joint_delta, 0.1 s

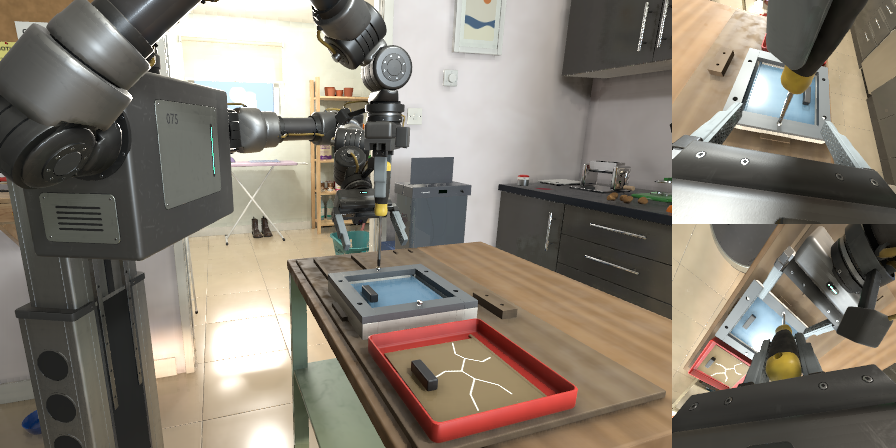R joints 140 -14 -128 91 -35 47 -148, 471 58 1111, 0 0 -100, 18 98 0, 32. L joints 93 46 -103 134 -29 -20 99, 460 73 1007, 32 -72 -62, -91 -40 0, 110. Torso joints 730. Base. Camera 474 -670 1216, -12 97 -23, 99 12 0

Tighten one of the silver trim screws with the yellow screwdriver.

R495497492503510493471468 L500499500499500501500500 B500500500
